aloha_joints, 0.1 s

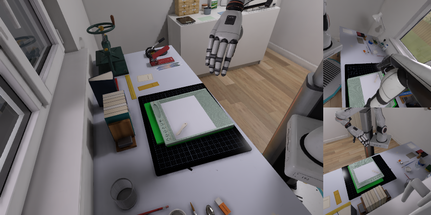R joints 119 12 88 -106 -122 102, -63 -437 334, 0 0 -100, 100 0 0, 136, tips 21 -15 175, 30 148 177, 6 149 178, -18 150 173, -40 147 146. Torso joints 444. Camera 659 -328 731, -61 -40 -68, -48 87 -8
[2.079, 0.212, 1.541, -1.853, -2.122, 1.780, 1.00, 0.021, -0.015, 0.175, 0.030, 0.148, 0.177, 0.006, 0.149, 0.178, -0.018, 0.150, 0.173, -0.040, 0.147, 0.146, 0.444]

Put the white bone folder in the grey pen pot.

[2.079, 0.214, 1.539, -1.850, -2.126, 1.783, 1.00, 0.021, -0.015, 0.175, 0.030, 0.148, 0.177, 0.006, 0.148, 0.178, -0.018, 0.150, 0.173, -0.040, 0.147, 0.146, 0.444]
